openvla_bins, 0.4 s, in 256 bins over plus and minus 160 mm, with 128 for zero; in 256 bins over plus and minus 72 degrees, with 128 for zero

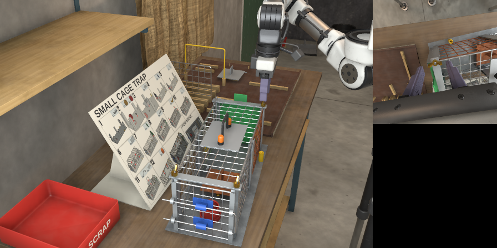R 230 -92 1186, 2 86 51, -30 49 -82, 46. Base. Camera 732, -2 -86 -51

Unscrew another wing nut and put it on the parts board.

128 130 129 128 128 128 106 128 128 128
